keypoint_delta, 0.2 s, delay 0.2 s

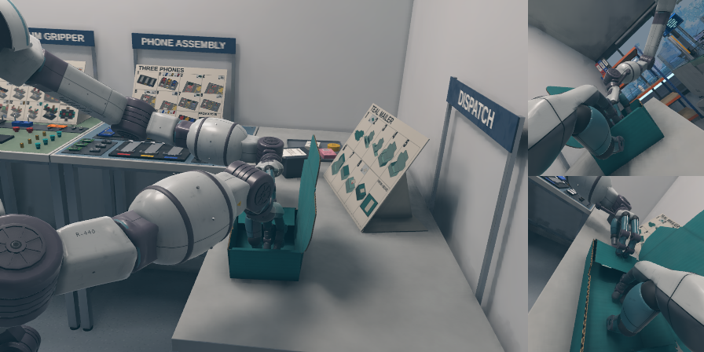R 27 572 1000, 7 100 3, 43 -6 90, 35, tips 21 30 153, 30 86 154, 6 86 154. L 28 531 1152, 9 70 -71, 6 71 70, 28, tips 22 -37 152, 30 -85 154, 6 -84 154. Base. Camera 1447, 1 36 93, 100 -4 0

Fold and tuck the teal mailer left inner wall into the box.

R499512500503500507499499499t504502500m500500500 L502505499499498499500506505t500499500i500503499m500501500 B500500500
